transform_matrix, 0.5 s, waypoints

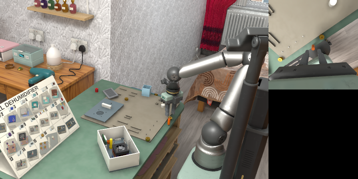R 292 -81 83, -1 0 -100, -49 -87 0, 30. Base. Camera -121 1188 921, 39 -79 -47, -88 -47 5
matrix: 0.871 -0.492 -0.006 0.292 -0.492 -0.871 0.002 -0.081 -0.007 0.001 -1.000 0.083; gripper: 0.030
base: 0.000 0.000 0.000

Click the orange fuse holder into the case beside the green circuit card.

matrix: 0.870 -0.492 -0.002 0.292 -0.492 -0.870 -0.004 -0.081 0.000 0.004 -1.000 0.048
